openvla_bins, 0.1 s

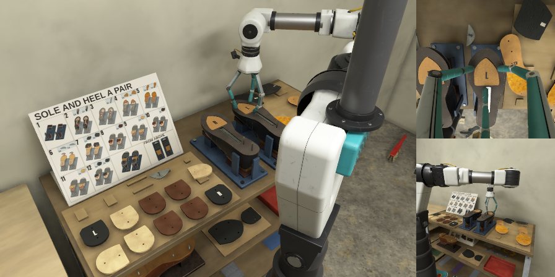R 142 -123 1260, 1 78 63, 99 -9 9, 67, tips 0 -40 199, 35 20 199, -35 20 199. Base. Camera 823, 0 -78 -62

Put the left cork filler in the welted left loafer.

127 126 126 128 128 128 96 128 129 128 127 127 128 129 127 128 128 128 128
